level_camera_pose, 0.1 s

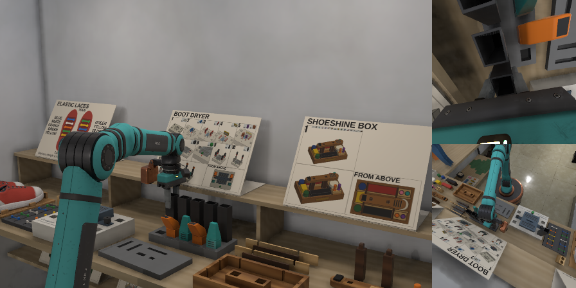R -163 559 1699, 0 100 0, -57 0 -82, 33. Camera 1461, 0 19 98, 100 0 0
R459640675500600500443500418033

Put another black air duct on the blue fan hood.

R459639675500600500443500418023
